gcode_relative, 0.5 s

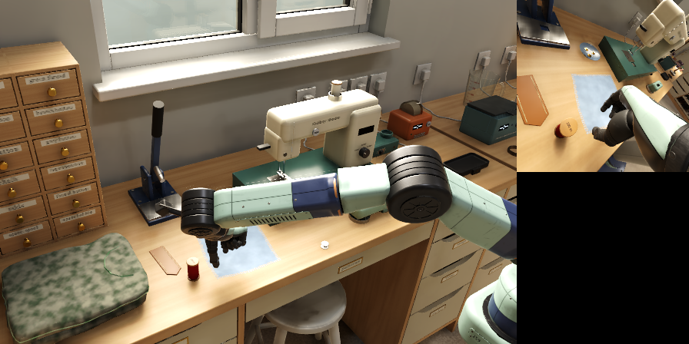R 528 -445 51, -1 0 -100, -79 -61 0, 21, tips 15 22 124, 15 72 125, 6 44 75, -10 40 66, -21 39 59. Camera 887 263 771, -46 -72 -53, -85 52 3

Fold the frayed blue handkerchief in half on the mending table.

G91 G1 X-0.5 Y1.1 Z-29.0 A0.0 B0.0 C0.0 S21.0
